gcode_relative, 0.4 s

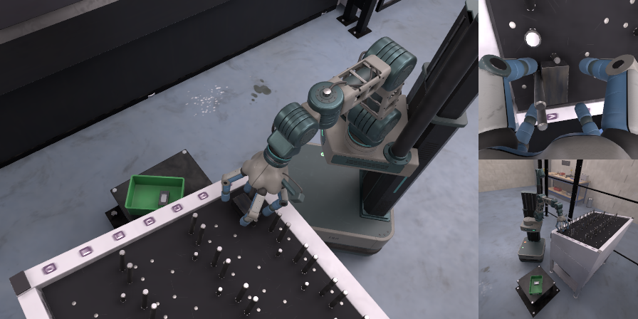R 389 514 965, 29 29 -91, 96 -4 29, 88, tips 0 -54 157, 54 0 157, 0 54 157, -53 0 157. Camera 381 966 1866, 4 -54 -84, -99 -16 5

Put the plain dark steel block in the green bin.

G91 G1 X2.0 Y2.1 Z-9.0 A-0.4 B0.2 C0.1 S88.3
